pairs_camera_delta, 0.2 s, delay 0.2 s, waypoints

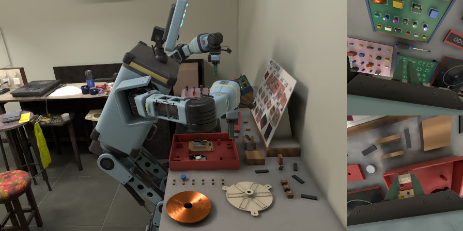R 255 77 1271, 8 92 39, -7 40 -92, 31. L 257 -258 1758, 6 92 39, -10 40 -91, 12. Base. Camera 673, -7 -92 -39

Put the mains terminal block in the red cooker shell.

R: position x=-4 y=+25 z=+20 rotation rx=+0.1 ry=+0.0 rz=+0.0 grip=-31 | L: position x=+1 y=+0 z=-1 | base forward=+0 left=+0 turn_left=+0.0
